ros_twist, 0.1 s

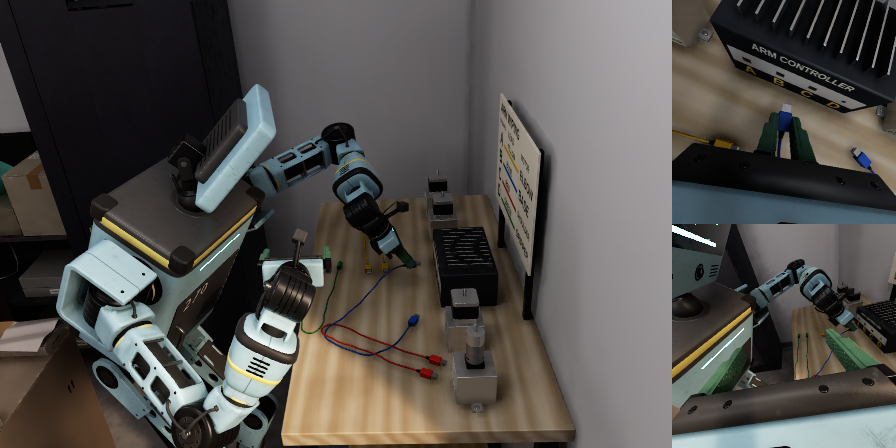R 415 -67 313, -41 89 -19, 91 41 -5, 110. L 523 326 74, 48 29 -83, 51 -86 0, 17. Base. Camera 950 -966 938, -39 79 -48, 91 40 -8

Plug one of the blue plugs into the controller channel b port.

right_twist: {linear: {x: 0.000, y: 0.000, z: 0.000}, angular: {x: 0.00, y: 0.00, z: 0.00}}
right_gripper: {position: 0.110}
left_twist: {linear: {x: 0.040, y: 0.094, z: -0.026}, angular: {x: 0.03, y: -0.02, z: -0.44}}
left_gripper: {position: 0.000}
cmd_vel: {linear: {x: 0.000, y: 0.000}, angular: {z: 0.00}}
